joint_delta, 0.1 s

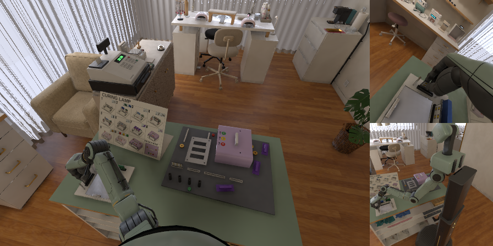R joints -27 26 77 29 -73 -41, 596 396 76, -1 9 -100, 36 93 8, 0, tips 19 46 149, 31 63 151, 8 65 149, -14 52 67. Torso joints 715. Base. Camera 110 -13 867, 69 -11 -72, -16 -99 0

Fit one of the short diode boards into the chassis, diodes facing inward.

R500498504498501505500t502516494i498491496m499493496r500500500 B500500500
